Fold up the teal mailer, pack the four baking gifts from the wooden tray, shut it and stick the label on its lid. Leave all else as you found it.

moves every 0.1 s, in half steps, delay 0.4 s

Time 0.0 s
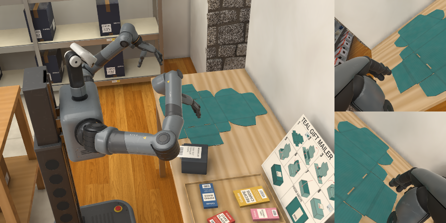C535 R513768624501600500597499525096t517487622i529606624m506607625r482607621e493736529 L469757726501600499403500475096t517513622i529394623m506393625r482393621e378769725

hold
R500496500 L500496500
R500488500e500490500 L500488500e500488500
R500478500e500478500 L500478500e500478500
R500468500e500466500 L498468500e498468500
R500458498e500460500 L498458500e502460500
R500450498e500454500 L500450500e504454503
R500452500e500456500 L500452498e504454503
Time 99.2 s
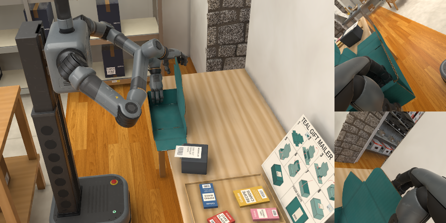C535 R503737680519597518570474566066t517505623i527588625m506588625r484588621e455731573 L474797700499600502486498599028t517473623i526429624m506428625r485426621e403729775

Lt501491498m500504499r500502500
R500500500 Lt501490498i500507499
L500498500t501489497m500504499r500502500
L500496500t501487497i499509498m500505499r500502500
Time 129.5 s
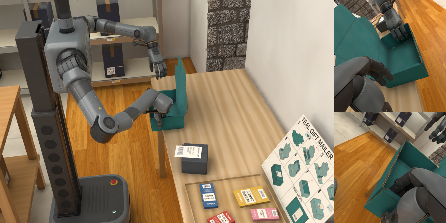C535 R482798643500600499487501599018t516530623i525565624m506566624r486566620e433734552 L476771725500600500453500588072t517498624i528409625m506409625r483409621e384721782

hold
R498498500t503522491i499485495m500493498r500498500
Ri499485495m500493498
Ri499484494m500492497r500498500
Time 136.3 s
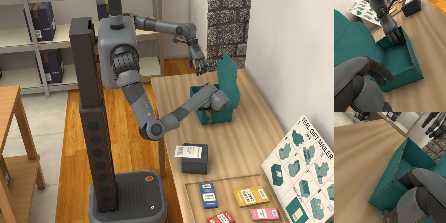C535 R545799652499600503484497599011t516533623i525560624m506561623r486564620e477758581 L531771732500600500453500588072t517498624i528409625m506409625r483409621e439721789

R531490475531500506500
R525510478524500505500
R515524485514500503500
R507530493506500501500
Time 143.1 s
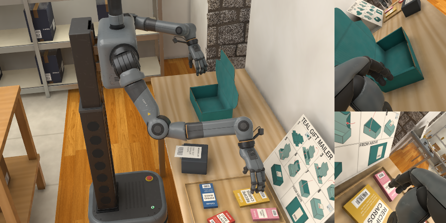C535 R577784531490599494534498406096t517491623i529603624m506603625r482603621e485752577 L531771732500600500453500588072t517498624i528409625m506409625r483409621e439721789

hold
hold
hold
R498522498t500502501i500499501m500498500r500499500
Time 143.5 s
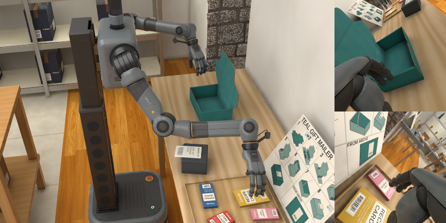C535 R578785528489599495521497402096t517487622i529605623m506607624r482607621e490749579 L531771732500600500453500588072t517498624i528409625m506409625r483409621e439721789

R498546498t500503501i500497501m500497500r500497500
R496564497t500503501i500496502m500499500r500497500
R497570495t500507502i500494502m500499500
R496558497t500501500i500499500
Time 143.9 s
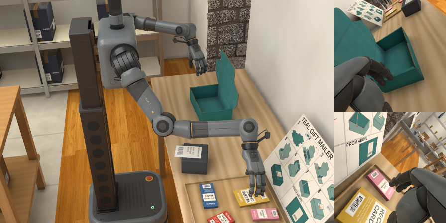C535 R578785528489599494521497402096t517487622i529606623m506607625r482607621e491749579 L531771732500600500453500588072t517498624i528409625m506409625r483409621e439721789

R498536500i500501500m500499500
Rm500499500
R500504500
hold
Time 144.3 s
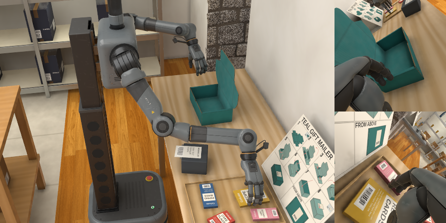C535 R577799527488599495521497402094t517492624i529601625m506605625r482604621e490751580 L531771732500600500453500588072t517498624i528409625m506409625r483409621e439721789

Rt500508501i499494500m500495500r500495500
Rt500514501i499489500m500489500r501490500
Rt501515501i499489500m500488500r501489500
Rt501514501i500500499m500488500r501489500
Rt501505501i500498500m500499500r500495500
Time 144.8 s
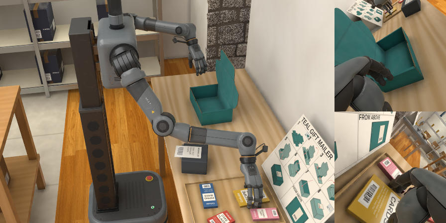C535 R577802527489599495522497402096t516491623i529603625m506604625r482603621e490751581 L530771732500600500453500588072t517498624i528409625m506409625r483409621e439721789

Rt501512502i499493501m500498500r500499500
Rt501521502i499488502m500496500r500499500
Rt502525501i499488501m500495500
hold
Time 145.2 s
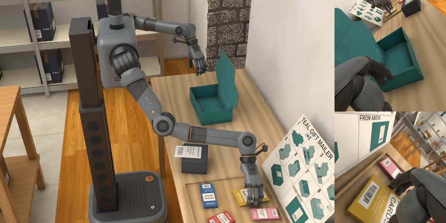C535 R577802528489599495522498402081t516497623i528595624m506594625r483592621e490751581 L530771733500600500453500588072t517498624i528409625m506409625r483409621e439721789

Rm500494500r500498500
hold
hold
R498492500
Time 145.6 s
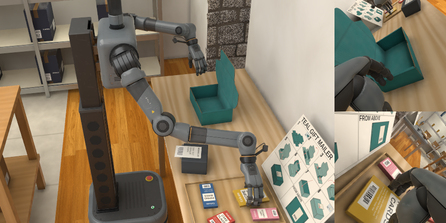C535 R577801528489599495522497402080t515497623i528593625m506594625r483591621e490751581 L530771733500600500453500588072t517498624i528409625m506409625r483409621e439721789

R497472504498498500500
R496448522498490500500
R491432547500482500500
R486430571500474500500e460522498
R486436585500470500500
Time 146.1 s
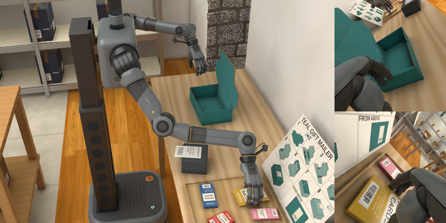C535 R577800528489599495522497402080t516498623i528594625m506595625r484590621e490751581 L531771732500600500453500588072t517498624i528409625m506409625r483409621e439721789

R486448593500468502500
R485456597500466502500
R482472603502466500500
R480486606502468500500
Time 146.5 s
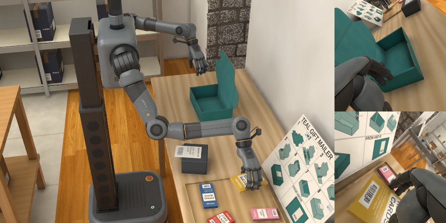C535 R575787539490599492536496407080t516498623i528594625m506595625r484590621e483755580 L530771732500600500453500588072t517498624i528409625m506409625r483409621e439721789

R477494608500468502500e465518514
R475496607500468502500
R475498607502468500500
R477498608502468500500
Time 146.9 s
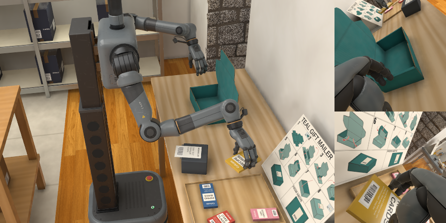C535 R572779560493599490558496418080t516498623i528594625m506595625r484590621e475759583 L531771732500600500453500588072t517498624i528409625m506409625r483409621e439721789

R477498608502466500500
R478498606502468500500e482506511
R475498607502468502500
R476498605500468502500
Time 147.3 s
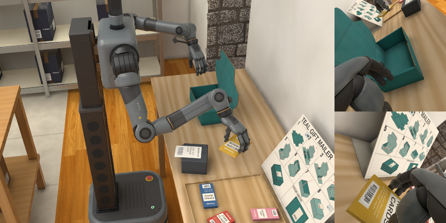C535 R566779583495599488576496435080t516498623i528594625m506595625r484590621e468763587 L531771732500600500453500588072t517498624i528409625m506409625r483409621e439721789

R478498606500468500500
R478498606502468500500
R478498606502466500500
R480498606502466500500e508502514
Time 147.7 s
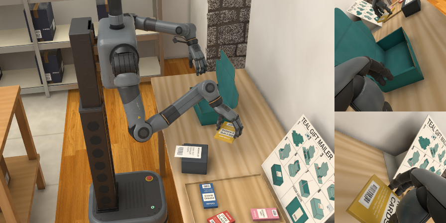C535 R561778606497599487589497455080t516498623i528594625m506595625r484590621e464765590 L531771732500600500453500588072t517498624i528409625m506409625r483409621e439721789

R480500606502468500500e515502517
R482500606502468500500e516502521
R482500606502468500500
R482498604500468500500
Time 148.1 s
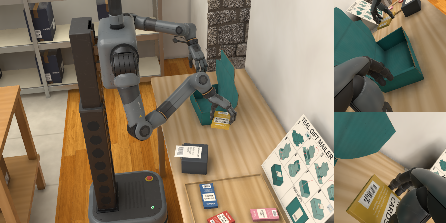C535 R557778629501599487598496478080t516498623i528594625m506595625r484590621e463766594 L531771732500600500453500588072t517498624i528409625m506409625r483409621e439721789

R482500606500470500500e527498530
R482500606502474500500e546490517
R486504607502482500500e560484516
R491508600502490500500e570478519
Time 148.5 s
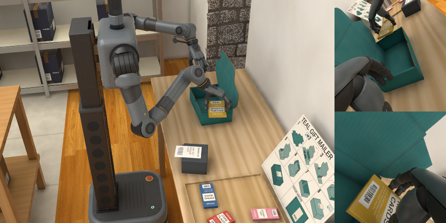C535 R553778652504599488600497502080t516498623i528594625m506595625r484590621e466766599 L531771732500600500453500588072t517498624i528409625m506409625r483409621e439721789

R495508578e562478518
R496506552e547480511
R497502524e524488505
R499500506
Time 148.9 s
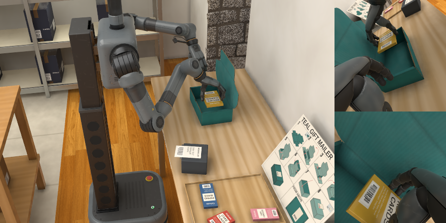C535 R549779675506599488598497519080t516498623i528594625m506595625r484590621e476764604 L530771732500600500453500588072t517498624i528409625m506409625r483409621e439721789

hold
hold
R500522498
R500548498
